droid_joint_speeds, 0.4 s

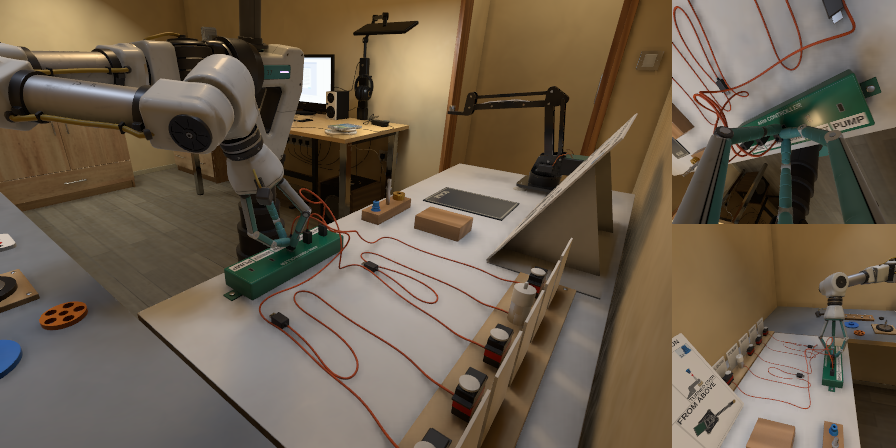R joints 101 86 -101 122 -72 73 3, 373 -236 56, -4 41 -91, -88 -45 -16, 5, tips 0 -10 198, -2 0 194, -11 10 199. Torso joints 255. Camera 822 -641 358, -58 71 -40, 77 64 1

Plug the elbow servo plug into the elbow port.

[-0.04, 0.05, -0.02, -0.05, 0.10, -0.05, -0.16, 0.92, 0.000, -0.012, 0.011, 0.018, 0.010, 0.016, -0.019, 0.011, 0.016, 0.000]
